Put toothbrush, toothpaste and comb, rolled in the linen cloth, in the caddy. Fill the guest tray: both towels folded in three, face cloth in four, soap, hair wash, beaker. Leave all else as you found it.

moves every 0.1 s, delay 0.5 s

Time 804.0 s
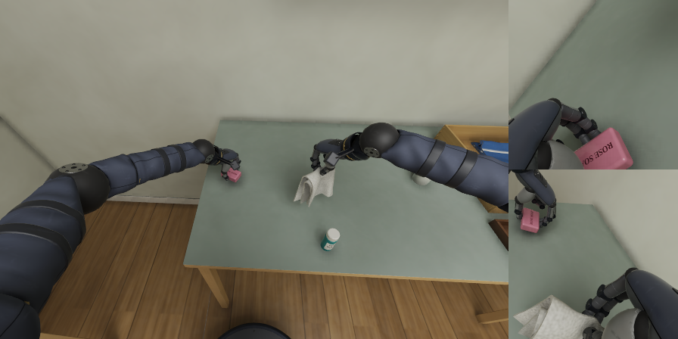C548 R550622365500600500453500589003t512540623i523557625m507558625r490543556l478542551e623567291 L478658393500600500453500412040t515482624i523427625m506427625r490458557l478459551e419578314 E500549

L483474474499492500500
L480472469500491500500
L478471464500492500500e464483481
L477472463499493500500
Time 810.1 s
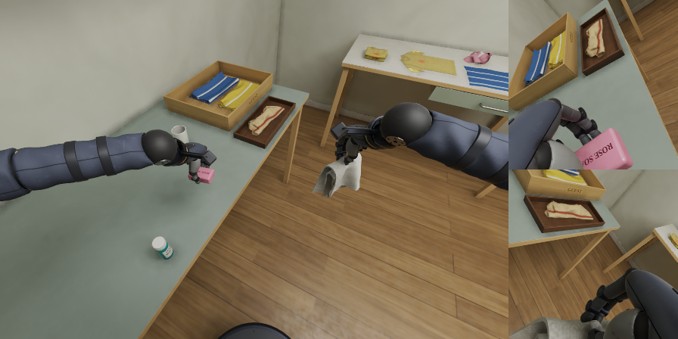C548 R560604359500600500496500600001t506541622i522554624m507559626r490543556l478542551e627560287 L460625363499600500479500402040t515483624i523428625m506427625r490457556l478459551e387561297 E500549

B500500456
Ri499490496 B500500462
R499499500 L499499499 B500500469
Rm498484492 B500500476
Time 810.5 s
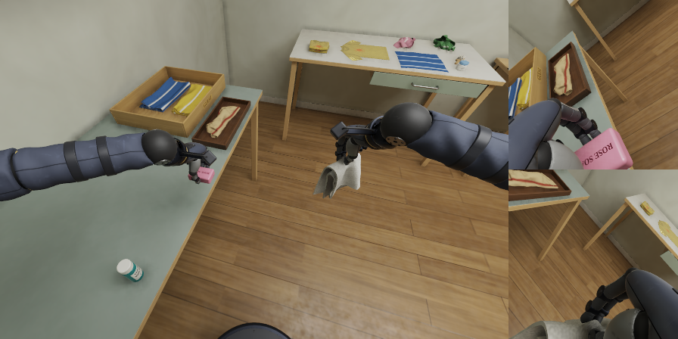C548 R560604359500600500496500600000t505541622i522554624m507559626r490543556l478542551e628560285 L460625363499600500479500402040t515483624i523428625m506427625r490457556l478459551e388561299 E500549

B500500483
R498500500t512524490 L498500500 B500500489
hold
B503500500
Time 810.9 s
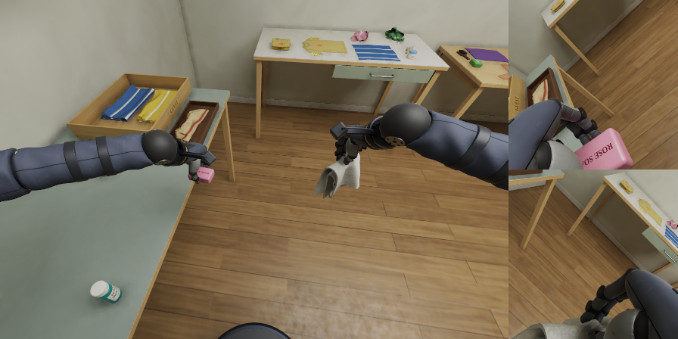C548 R560604359500600500496500600000t505541622i523553624m507559626r490543556l478542551e628560286 L460625363499600500479500402040t515483624i523428625m506427625r490457556l478459551e387561298 E500549

B509500501
B516500501
B522500501
B527500501
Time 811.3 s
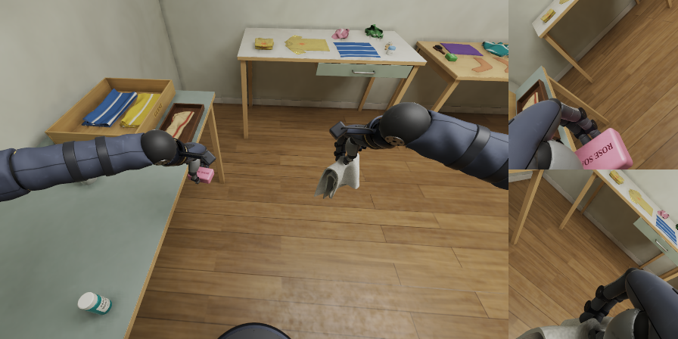C548 R560604359500600500495500600000t505541622i523553624m507559626r490543556l478542551e627560287 L460625363499600500480500402040t515483624i523428625m506427625r490457556l478459551e386561297 E500549

B532500500
B538500500
B544500500
B548500500
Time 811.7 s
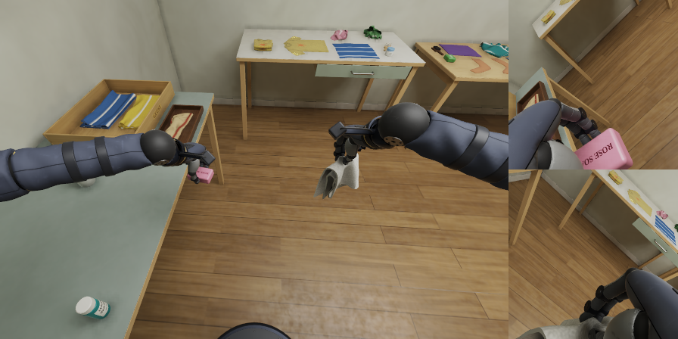C548 R560604359500600500496500600000t505541622i523553624m507559626r490543556l478542551e627560290 L460624363499600501480500402040t515483624i523428625m506427625r490457556l478459551e386561299 E500549

B552500501
B557500501
B561500501
B564500500
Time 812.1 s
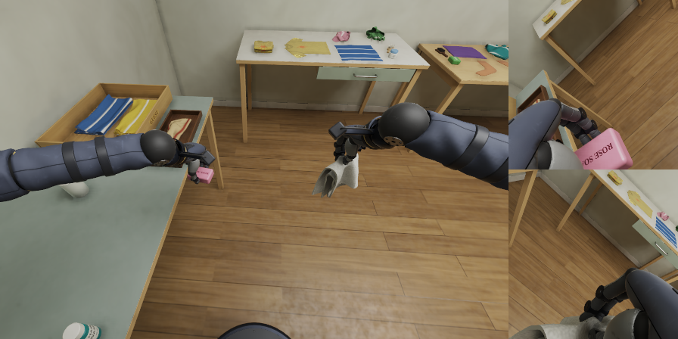C548 R560604359500600500496500600000t505541622i523553624m507559626r490543556l478542551e627560291 L460624363499600501480500402040t515483624i523428625m506427625r490457556l478459551e386561300 E500549

B566500500
B569500500
B571500501
B572500501
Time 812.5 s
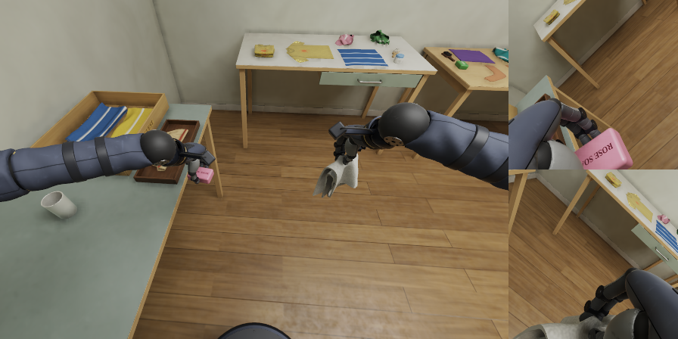C548 R560604359500600500496500600000t505541622i523553624m507559626r490543556l478542551e627560291 L460625363499600500480500402040t515483624i523428625m506427625r490457556l478459551e386561300 E500549

B572500501
B573500501
R500499499500499500500 B573500500
B572500500
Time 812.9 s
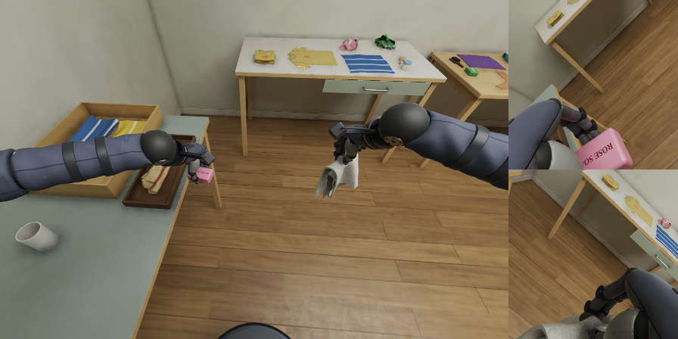C548 R560604359500600500496500600000t505541622i523553624m507559626r490543556l478542551e627560292 L460625363499600500480500402040t515483624i523428625m506427625r490457556l478459551e386561301 E500549

R500500500500500500500 B571500500
B569500501
L500499499 B567500501
R500499499 B564500501
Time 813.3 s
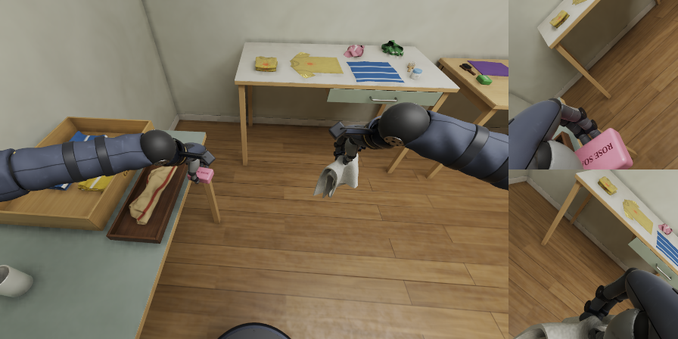C548 R560604359500600500495500600000t505541622i523553624m507559626r490543556l478542551e627560291 L460625363499600500480500402040t515483624i523428625m506427625r490457556l478459551e386561301 E500549

B561500500
B557500500
B553500500
B549500501
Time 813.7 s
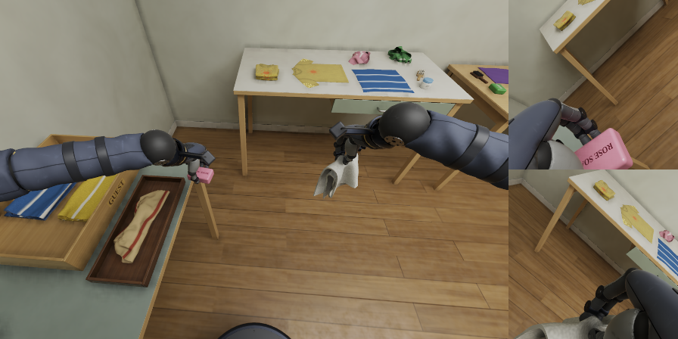C548 R560604359500600500495500600000t505541622i523553624m507559626r490543556l478542551e627560291 L460625363499600500480500402040t515483624i523428625m506427625r490457556l478459551e386561300 E500549

B544500501
Lt503481497 B539500500
B533500500
B527500500
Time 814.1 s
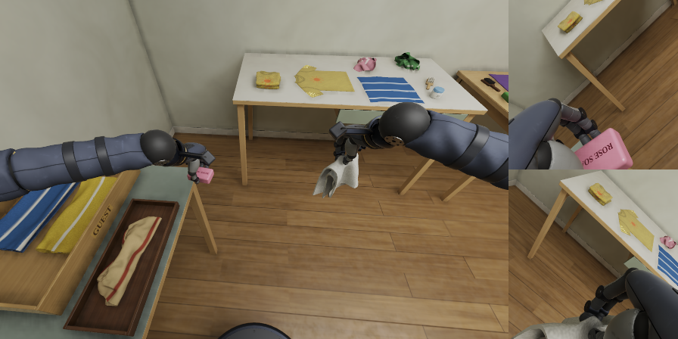C548 R560604359500600500495500600000t505541622i523553624m507559626r490543556l478542551e627560290 L460625363499600500479500402040t515483624i523428625m506427625r490457556l478459551e386561299 E500549

B522500500
Lt501482497m500509497 B516500500
B510500500
hold
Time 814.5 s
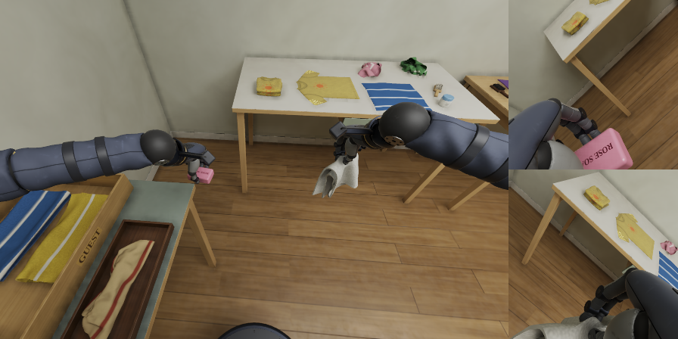C548 R560604359500600500495500600000t505541622i523553624m507559626r490543556l478542551e627560289 L460625363499600500479500402040t515483624i523428625m506428625r490457556l478459551e386561298 E500549

B501500504
Lt500481496 B500500510
B500500518
B499500526
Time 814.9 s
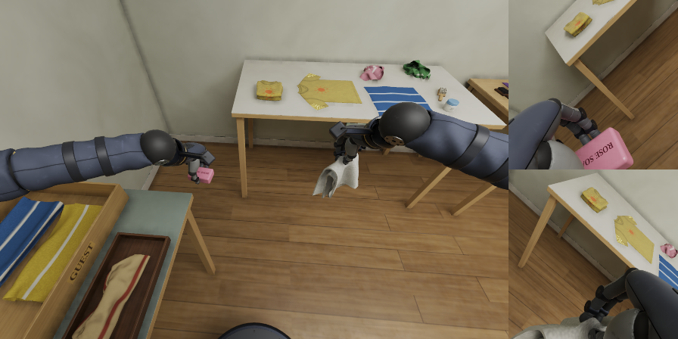C548 R560604359500600500495500600000t505541622i523553624m507559626r490543556l478542551e627560287 L460625363499600500480500402040t516483625i523428625m506428625r490457556l478459551e386561296 E500549

B500500533
R498500500 L498500499 B500500539
B500500546
B500500552
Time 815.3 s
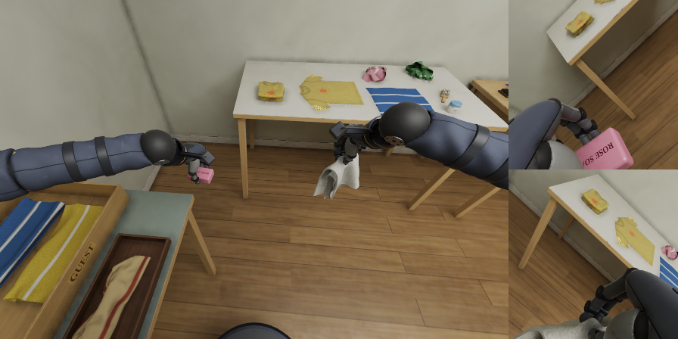C548 R560604359500600500495500600000t505541622i523553624m507559626r490543556l478542551e626560289 L459624363499600500480500402040t516483625i524428625m507428625r490457556l478459551e385561296 E500549

B500500558
R499499500 B500500563
R499499500 L499499500 B500500568
B500500572
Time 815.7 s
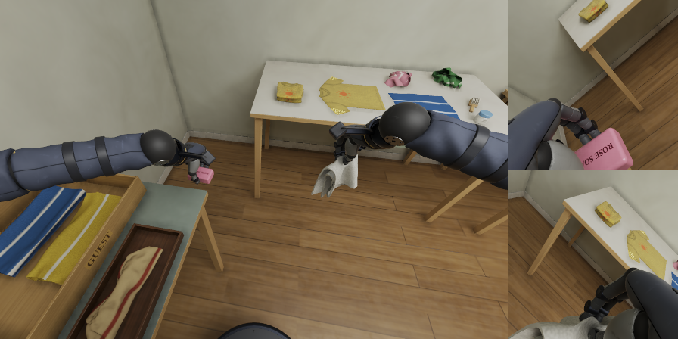C548 R559604359500600500495500600000t506541622i524553624m507559626r490543556l478542551e626560290 L459625363499600500480500402040t515482625i524428625m507428625r490457556l478459551e385561294 E500549

Ri497490496 B500500575
B500500578
B500500581
L499500499 B500500583
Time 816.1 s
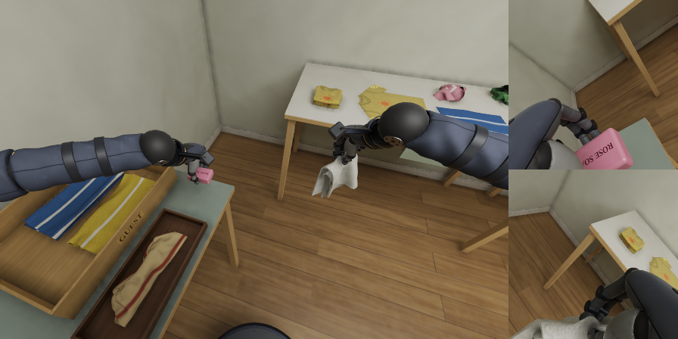C548 R559604359500600500495500600000t506541622i524553624m507559626r490543556l478542551e625560291 L459625363499600500479500402040t515482625i524428625m507428625r490457556l478459551e384561293 E500549

B500500584
B500500585
Rt510525489 B500500585
B500500583
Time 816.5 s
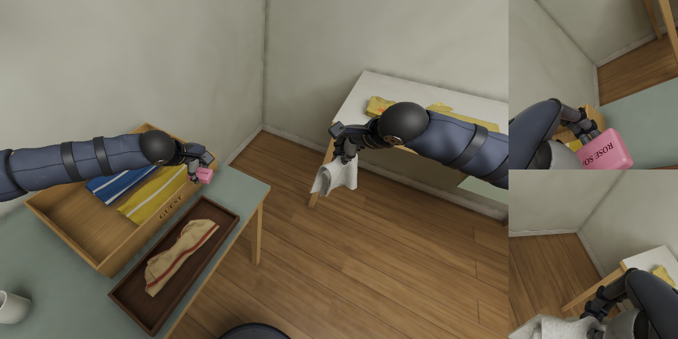C548 R559604359500600500495500600001t507541622i523554624m507559626r490543556l478542551e625560292 L459625363499600500480500402040t515482625i524428625m507428625r490457556l478459551e384561292 E500549

Ri498488495 B500500581
B500500580
B500500577
B500500573
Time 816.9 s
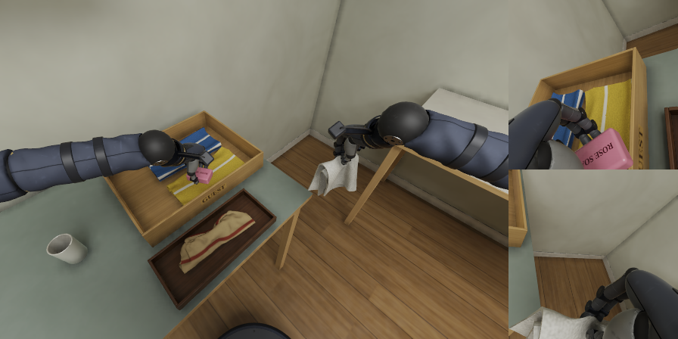C548 R559604359500600500495500600001t508541623i523554625m507559626r490543556l478542551e625560292 L459625362499600500479500402040t515482625i524428625m507428625r490457556l478459551e384561292 E500549

L501499500 B500500569
B500500565
B500500559
B500500553
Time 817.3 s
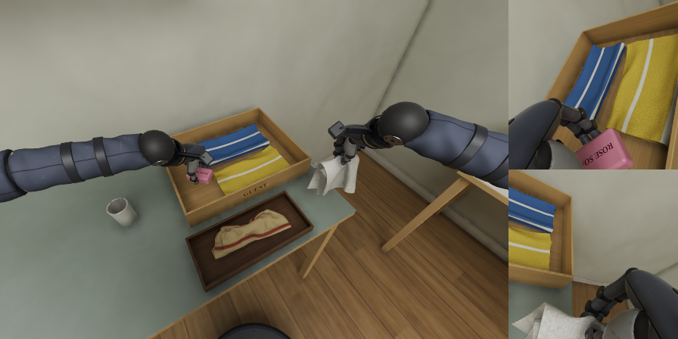C548 R559604359500600500495500600002t509540623i523554625m507559626r490543556l478542551e625560291 L459625362499600500479500402040t515482625i524428625m507428625r490457556l478459551e384561293 E500549

B500500548
B500500542
B500500534
R501500499 L501500500 B500500527
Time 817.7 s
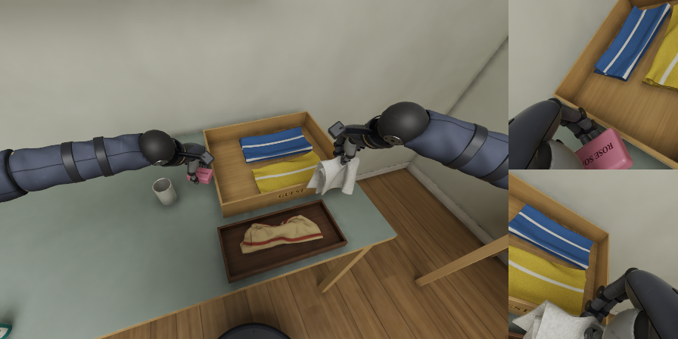C548 R559604359500600500495500600002t510540623i523555625m507559626r490543556l478542551e626560290 L459625363499600500479500402040t515482625i524428625m507428625r490457556l478459551e385561294 E500549

B500500520
L502499500 B500500513
R502500500
hold
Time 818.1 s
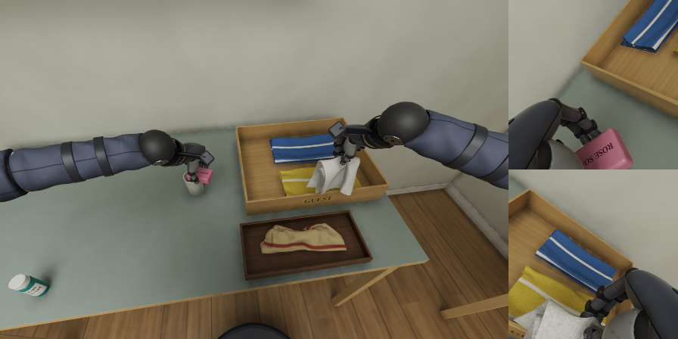C548 R559604359500600500495500600002t511540623i523555625m507559626r490543556l478542551e626560289 L459625363499600500479500402040t515482625i524428625m507428625r490457556l478459551e385561295 E500549

hold
hold
hold
hold
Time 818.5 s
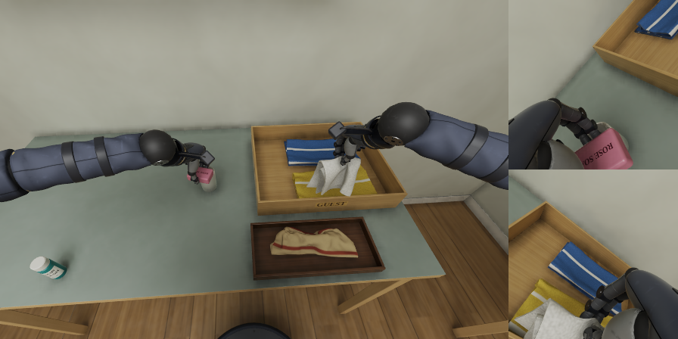C548 R560604359500600500495500600002t511540623i523555625m507559626r490543556l478542551e627560288 L459625363499600500479500402040t515482625i524428625m507428625r490457556l478459551e386561296 E500549

hold
hold
hold
R496499501
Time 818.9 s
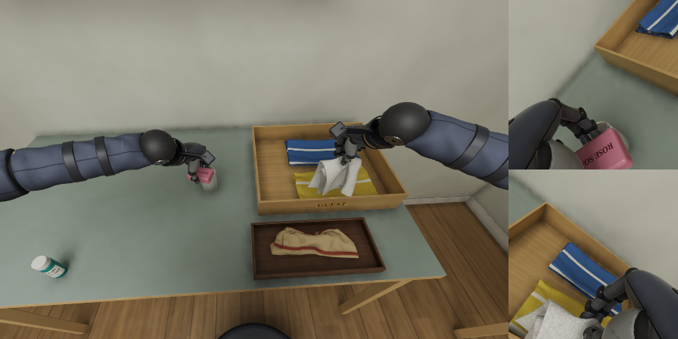C548 R560604359500600500495500600002t511540623i523555625m507559626r490543556l478542551e627560287 L459625363499600500480500402040t515482625i524428625m507428625r490457556l478459551e386561297 E500549

R491499503
R486500505
R482501506
R478500507500499500500
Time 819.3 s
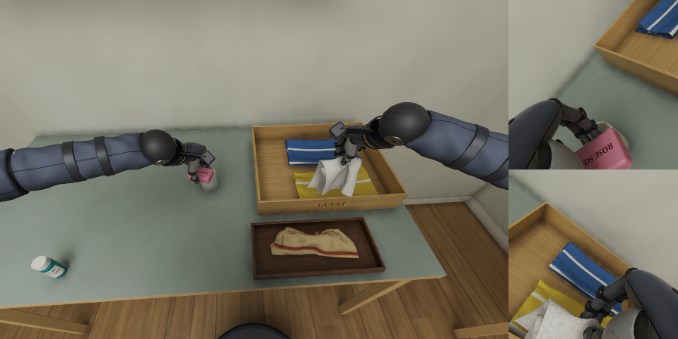C548 R560604359500600500495500600002t511540623i523555625m507559626r490543556l478542551e627560287 L460625363499600500479500402040t515482625i524428625m507428625r490457556l478459551e386561297 E500549

R475499508 Lt500482496
R473499508
R472499508
R472499509
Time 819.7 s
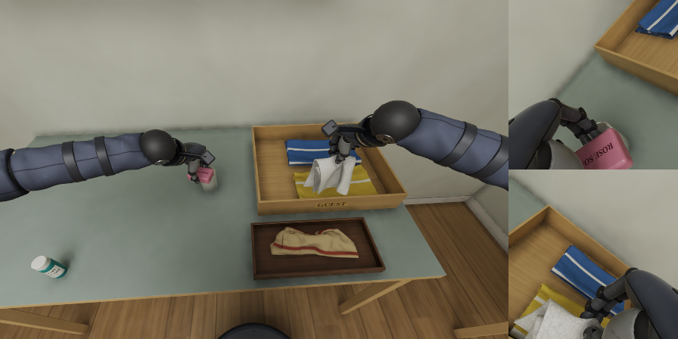C548 R555604361500600500495500600002t511540623i523555625m507559626r490543556l478542551e625561291 L460624363499600500480500402040t515482625i524428625m507428625r490457556l478459551e386561297 E500549

R472499510501499500500e480499519
R473499509
R474498508
R476499507
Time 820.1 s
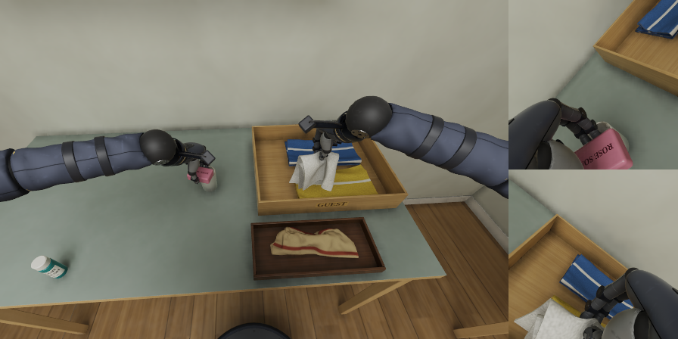C548 R543604364500600500494500600002t511540623i523555625m507559626r490543556l478542551e615563301 L460625363499600500480500402040t514483624i523428625m507428625r490457556l478459551e386561297 E500549

R480499507500499500500
R486500505
R491500503
R495500501
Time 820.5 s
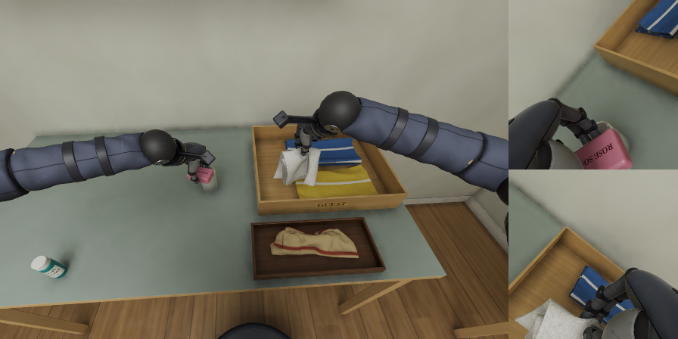C548 R531604368500600500493500600002t511540623i523555625m507559626r490543556l478542551e606563309 L460624363499600500480500402040t514483624i523428625m507428625r490457556l478459551e386561297 E500549

hold
hold
hold
Lt502482497m499509497
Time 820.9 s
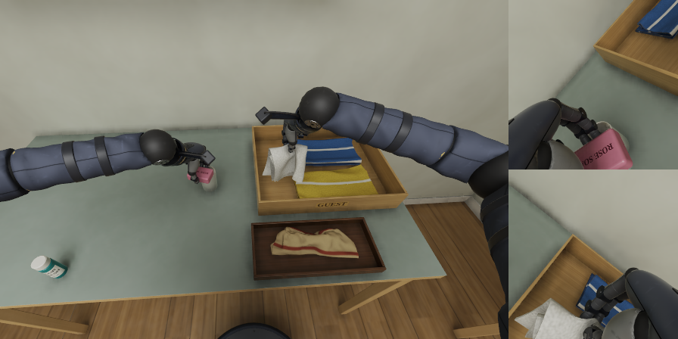C548 R524604370500600500493500600002t511540623i523555625m507559626r490543556l478542551e600564313 L460624363499600500479500402040t514483624i523428625m507428625r490457556l478459551e387561296 E500549

L499497498
L498492496500499500500
L495484492
R500499499 L492476487500498500500
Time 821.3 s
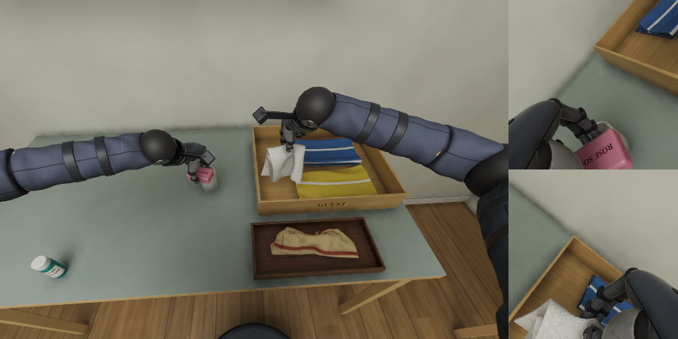C548 R524604371500600500493500600002t511540623i523555625m507559626r490543556l478542551e599564313 L460624363499600500479500402040t514483624i523428625m507428625r490457556l478459551e386561297 E500549

L491470485500497500500
L490467484500497500500
L491468484500497500500
L492470485
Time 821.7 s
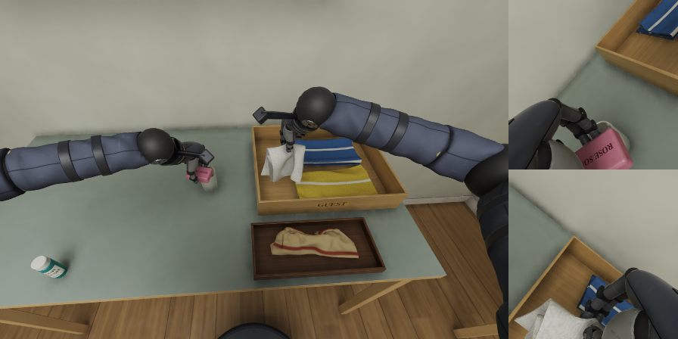C548 R524604371500600500493500600002t511540623i523555625m507559626r490543556l478542551e599564313 L459621361499600500480500402040t515483624i523428625m506428625r490457556l478459551e385559295 E500549

L494475487499498500500e492486491
L495481490
L497489494
L499495498
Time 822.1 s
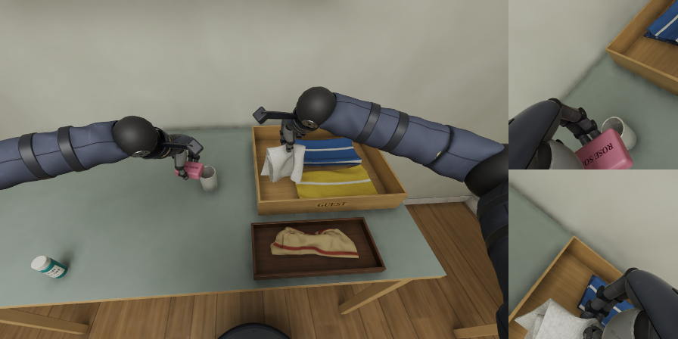C548 R524604370500600500493500600002t511540623i523555625m507559626r490543556l478542551e600564313 L455608354500600501485501401040t515483624i523428625m506428625r490457556l478459551e380554290 E500549

hold
hold
hold
R500500500 L500500499
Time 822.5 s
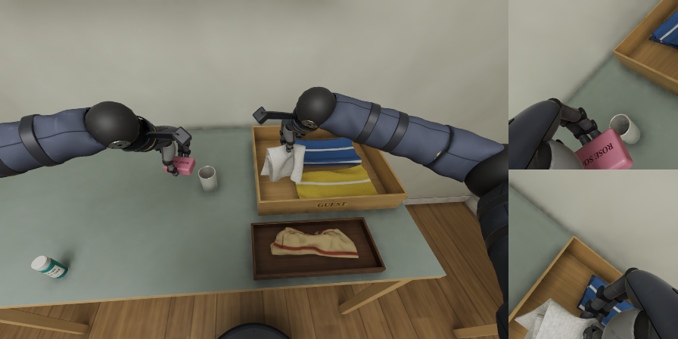C548 R524604371500600500493500600002t511540623i523555625m507559626r490543556l478542551e599564313 L452600350500600500487500401040t515483624i523428625m506428625r490457556l478459551e377550286 E500549

R500504500e500503500 L500504499e500504500
R500511500e500510500 L500511500500499500500e500511500
R500519500e500517500 L500519500e500517500
R500525500e500522500 L500525500e500522500
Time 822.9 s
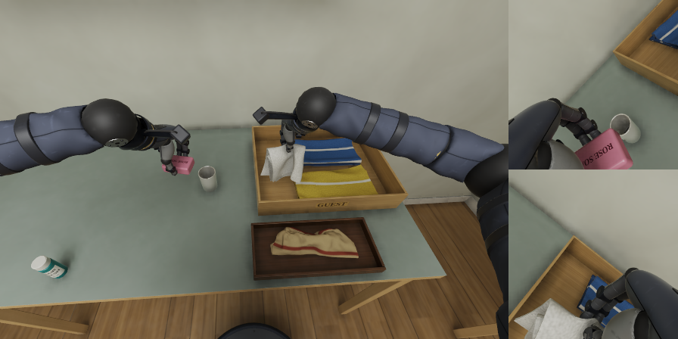C548 R524604370500600500493500600002t511540623i523555625m507559626r490543556l478542551e599564313 L452599350500600500487500401040t515483624i523428625m506428625r490457556l478459551e377550286 E500549

R500524500e500523500 L500524500e500523500
R501522499e500522500 L500522500e500522500
R500520499e500521500 L500520500e500521500
R500521500e500521500 L500520500e500521500
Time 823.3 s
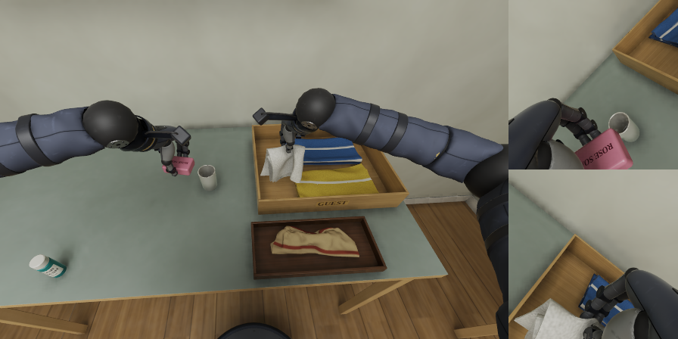C548 R524605371500600500493500600002t511540623i523555625m507559626r490543556l478542551e599564313 L452600350500600500487500401040t515483624i523428625m506428625r490457556l478459551e377550286 E500549

R500521500e500521500 L500521500e500521500
R500520500e500521500 L500520500t500481496e500521500
R500517500e500519500 L500517500e500520500
R500512499e500515501 L500511499e500516500
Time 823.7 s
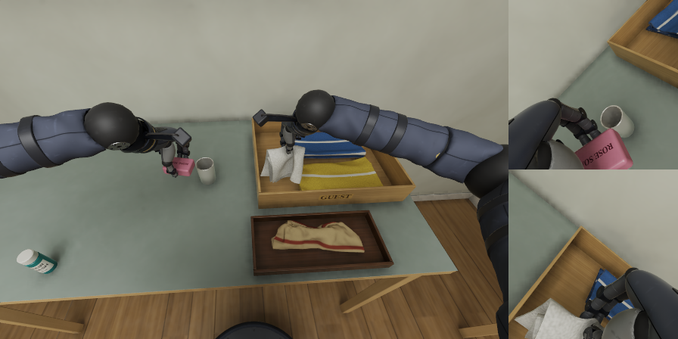C548 R524605370500600500493500600002t511540623i523555625m507559626r490543556l478542551e600564313 L452601350500600500487500401040t515483624i523428625m506428625r490457556l478459551e377550286 E500549

hold
hold
L500499500
Lt501482497
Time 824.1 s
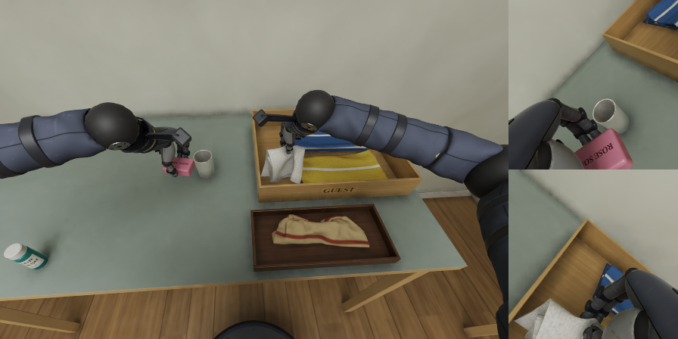C548 R524605371500600500493500600002t511540623i523555625m507559626r490543556l478542551e600564313 L452601350500600500487500401040t514483624i523428625m506428625r490457556l478459551e377551286 E500549

hold
hold
R500500500
hold
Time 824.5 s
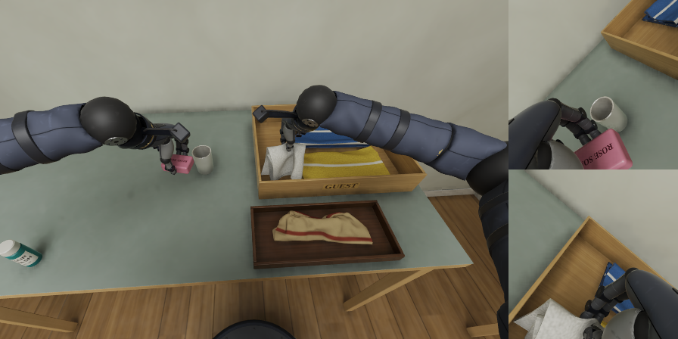C548 R524603370500600500493500600002t511540623i523555625m507559626r490543556l478542551e600563313 L452599350500600500487500401040t514483624i523428625m506428625r490457556l478459551e377549286 E500549

hold
hold
hold
hold
hold
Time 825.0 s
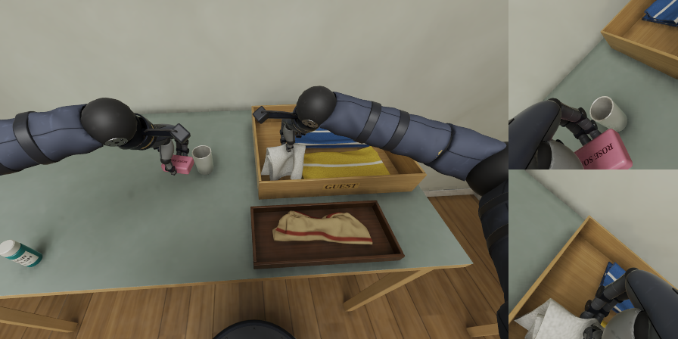C548 R524603370500600500493500600002t511540623i523555625m507559626r490543556l478542551e600563313 L452599350500600500487500401040t514483624i523428625m506428625r490457556l478459551e377549286 E500549

hold
hold
hold
Lt502481496
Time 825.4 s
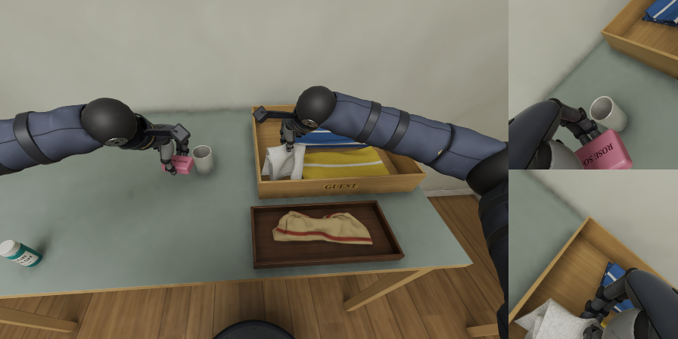C548 R524603370500600500493500600002t511540623i523555625m507559626r490543556l478542551e600563313 L452599350500600500487500401040t514483624i523428625m506428625r490457556l478459551e377550286 E500549

hold
hold
R500503500
R499506501
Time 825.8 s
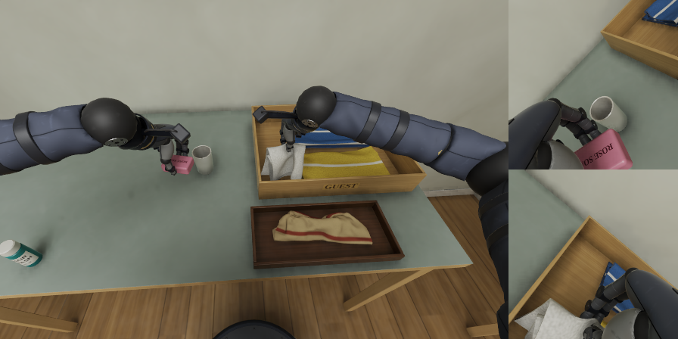C548 R524603370500600500493500600002t511540623i523555625m507559626r490543556l478542551e600563313 L452599350500600500487500401040t514483624i523428625m506428625r490457556l478459551e377550286 E500549

R498509501
R498510503
R499510505
R499508508
R499506511
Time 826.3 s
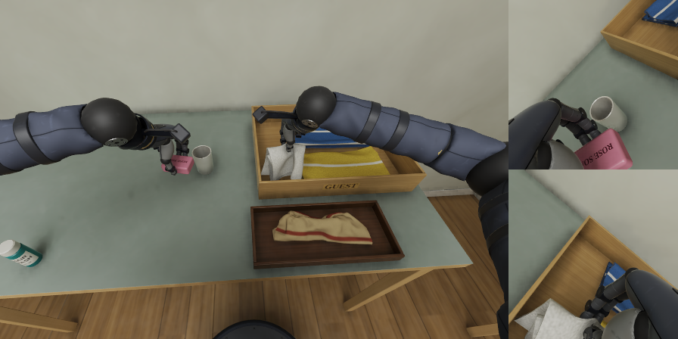C548 R524604371500600500493500600002t511540623i523555625m507559626r490543556l478542551e599564313 L452599350500600500487500401040t515483624i523428625m506428625r490457556l478459551e377550286 E500549

R499504514 Lt501482497
R499504517
R499503518
R499503517
